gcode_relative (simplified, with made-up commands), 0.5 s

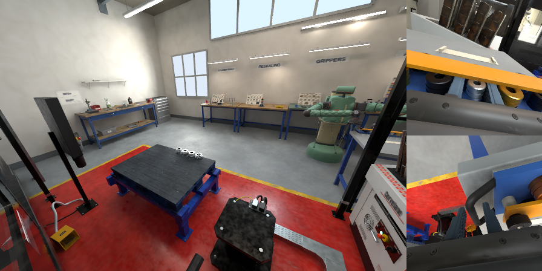R 843 13 851, 50 0 -87, 0 100 0, 32. L 842 264 856, 100 0 -1, 0 -100 0, 31. Base. Camera 3160 -718 1537, -77 -50 -39, -52 85 -5

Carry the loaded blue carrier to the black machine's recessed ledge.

T1 G91 G1 X-6.4 Y0.2 Z22.6
T2 G91 G1 X-7.6 Y0.1 Z25.2 A0.0 B-2.7 C0.2 S30.9
